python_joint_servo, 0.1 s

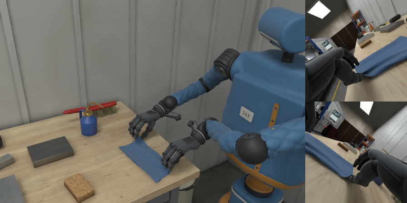R joints -32 43 13 128 17 -23 27, 419 -374 36, 56 6 -83, 82 10 56, 29, tips 17 24 124, 26 69 124, 6 69 124, -15 69 121. L joints 77 -17 -114 94 -164 105 -55, 410 -152 36, 46 -6 -89, -89 -9 -45, 29, tips 17 -24 123, 26 -70 125, 6 -69 125, -15 -69 121. Torso joints 413. Camera 951 518 742, -50 -74 -45, -84 54 3
right.servo_j([-0.551, 0.756, 0.235, 2.233, 0.292, -0.405, 0.476])
right.gripper.move(0.029)
right.move_thumb(0.017, 0.024, 0.124)
right.move_index(0.026, 0.069, 0.124)
right.move_middle(0.006, 0.069, 0.124)
right.move_ring(-0.015, 0.069, 0.121)
left.servo_j([1.341, -0.292, -1.995, 1.635, -2.860, 1.833, -0.968])
left.gripper.move(0.029)
left.move_thumb(0.017, -0.024, 0.123)
left.move_index(0.026, -0.070, 0.125)
left.move_middle(0.006, -0.069, 0.125)
left.move_ring(-0.015, -0.069, 0.121)
torso.move(0.413)

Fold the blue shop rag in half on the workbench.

right.servo_j([-0.601, 0.743, 0.267, 2.251, 0.291, -0.375, 0.473])
right.move_index(0.025, 0.069, 0.125)
right.move_ring(-0.015, 0.070, 0.121)
left.servo_j([1.336, -0.312, -1.999, 1.659, -2.853, 1.879, -0.961])
left.move_thumb(0.017, -0.023, 0.123)
left.move_index(0.025, -0.070, 0.125)
left.move_ring(-0.015, -0.070, 0.122)
